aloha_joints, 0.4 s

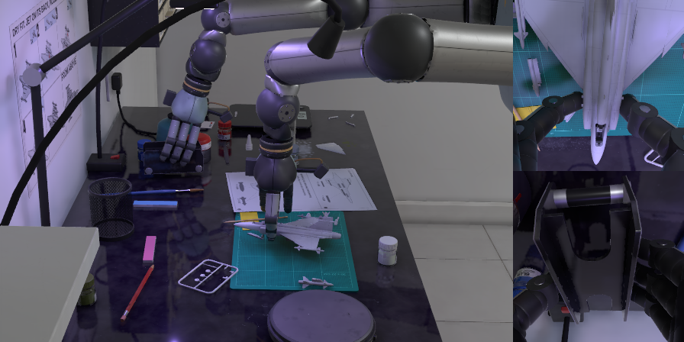R joints 84 15 -83 34 -68 -11 7, 793 -201 808, 34 4 -94, -15 99 -1, 48, tips 0 -35 145, 23 31 147, 0 31 147, -23 31 147. L joints 100 20 -113 86 -71 9 60, 577 113 793, 2 1 -100, 10 99 1, 25, tips 0 25 145, 23 -84 143, 0 -18 146, -23 -83 143. Torso joints 632. Base. Camera 609 1398 1476, 0 -91 -41, -100 -1 1
[1.741, 0.347, -1.980, 1.503, -1.233, 0.160, 1.054, 0.20, 0.000, 0.025, 0.145, 0.023, -0.084, 0.143, 0.000, -0.018, 0.146, -0.023, -0.083, 0.143, 1.469, 0.253, -1.445, 0.593, -1.194, -0.199, 0.122, 0.38, 0.000, -0.035, 0.145, 0.023, 0.031, 0.147, 0.000, 0.031, 0.147, -0.023, 0.031, 0.147, 0.632, 0.000, 0.000, 0.000]

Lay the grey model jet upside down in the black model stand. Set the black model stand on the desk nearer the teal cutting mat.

[1.805, 0.347, -1.987, 1.522, -1.249, 0.213, 1.068, 0.08, 0.000, 0.012, 0.141, 0.023, -0.089, 0.140, 0.000, 0.001, 0.139, -0.023, -0.089, 0.140, 1.535, 0.252, -1.435, 0.657, -1.294, -0.193, 0.096, 0.27, 0.000, -0.023, 0.142, 0.023, 0.024, 0.146, 0.000, 0.024, 0.146, -0.023, 0.024, 0.146, 0.635, 0.000, 0.000, 0.000]
